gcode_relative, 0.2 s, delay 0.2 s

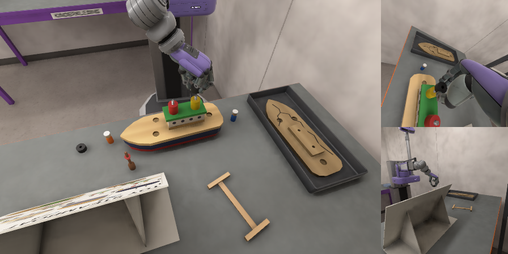R 668 17 201, 1 0 -100, 37 93 0, 22, tips 15 27 122, 24 64 123, 6 63 123, -8 28 64, -17 31 57. Base. Camera 1102 -80 574, -61 11 -79, 17 99 1

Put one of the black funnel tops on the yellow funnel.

G91 G1 X0.1 Y-0.6 Z-3.5 A0.2 B-0.2 C19.7 S6.7
